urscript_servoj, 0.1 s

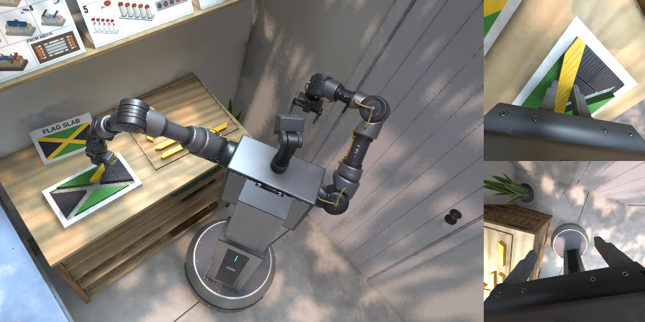R joints 139 3 -113 99 -61 45 -172, 456 -25 274, 0 0 -100, 0 -100 0, 110. L joints 32 140 -113 105 -18 27 -118, -92 701 80, 0 0 -100, -3 -100 0, 25. Torso joints 681. Base. Camera -751 62 1574, 54 5 -84, 35 -92 17
servoj([2.4220, 0.0449, -1.9722, 1.7216, -1.0732, 0.7879, -3.0083]) # right
rq_move(0) # right
servoj([0.5629, 2.4478, -1.9685, 1.8289, -0.3219, 0.4679, -2.0672]) # left
rq_move(196) # left
set_torso([0.681])
set_base([0.000, 0.000, 0.0000])

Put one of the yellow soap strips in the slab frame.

servoj([0.5619, 2.4472, -1.9686, 1.8338, -0.3201, 0.4637, -2.0736]) # left
rq_move(207) # left
set_base([0.000, 0.000, 0.0003])
